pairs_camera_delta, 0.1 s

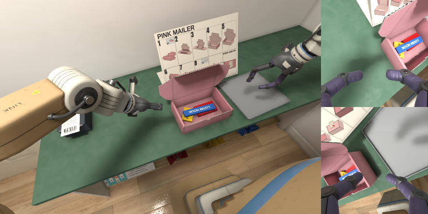R 380 -96 580, -31 41 86, 89 44 11, 41, tips 0 -29 146, 0 29 147. L -41 7 552, 37 12 92, 93 -4 -37, 36, tips 0 27 130, 0 -26 130. Base. Camera 610, -7 -56 -83

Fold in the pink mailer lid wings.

R: position x=+3 y=-11 z=+9 rotation rx=+8.0 ry=-10.5 rz=-17.0 grip=-1 thumb thumb_x=+0 thumb_y=+0 thumb_z=+0 index index_x=+0 index_y=+0 index_z=+0 | L: position x=-1 y=+0 z=+0 thumb thumb_x=+0 thumb_y=+0 thumb_z=+0 index index_x=+0 index_y=+1 index_z=+0 | base forward=+0 left=+0 turn_left=+0.0
